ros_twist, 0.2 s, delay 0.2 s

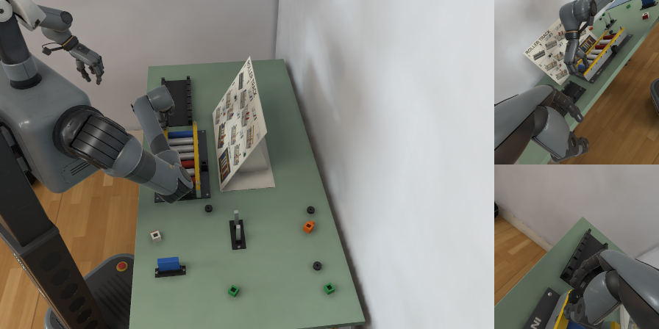R 491 125 853, 0 0 -100, 66 75 0, 30, tips 16 23 123, 26 70 125, 6 70 125, -13 41 64. L 408 417 953, 1 -1 -100, -50 86 -1, 14, tips 17 -25 124, 25 -67 125, 6 -44 75, -13 -41 66. Base. Camera -231 -931 1932, 52 46 -72, 67 -74 1

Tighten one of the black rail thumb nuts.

right_twist: {linear: {x: -0.068, y: 0.019, z: 0.000}, angular: {x: -0.02, y: 0.00, z: 0.18}}
right_gripper: {position: 0.029}
right_thumb: {thumb_x: 0.004, thumb_y: 0.010, thumb_z: 0.002}
right_index: {index_x: 0.000, index_y: 0.000, index_z: 0.000}
right_middle: {middle_x: 0.000, middle_y: 0.000, middle_z: 0.000}
right_ring: {ring_x: 0.000, ring_y: 0.000, ring_z: 0.000}
left_twist: {linear: {x: 0.000, y: 0.000, z: 0.000}, angular: {x: 0.00, y: 0.00, z: 0.00}}
left_gripper: {position: 0.014}
left_thumb: {thumb_x: 0.000, thumb_y: 0.000, thumb_z: 0.000}
left_index: {index_x: 0.000, index_y: 0.000, index_z: 0.000}
left_middle: {middle_x: 0.000, middle_y: 0.000, middle_z: 0.000}
left_ring: {ring_x: 0.000, ring_y: 0.000, ring_z: 0.000}
cmd_vel: {linear: {x: 0.000, y: 0.000}, angular: {z: 0.00}}
